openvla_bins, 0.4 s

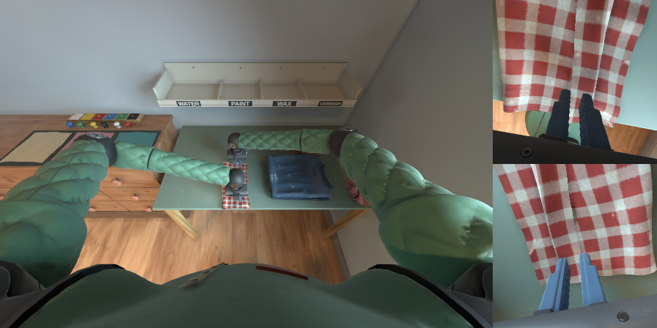R -54 5 1033, 1 61 79, -100 1 0, 14. L -47 188 894, 1 61 80, 100 -1 0, 12. Base. Head 0 52. Camera 1621, 0 -61 -79

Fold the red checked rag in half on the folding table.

123 137 141 129 129 127 35 124 137 140 127 128 128 29 128 128 128 128 128
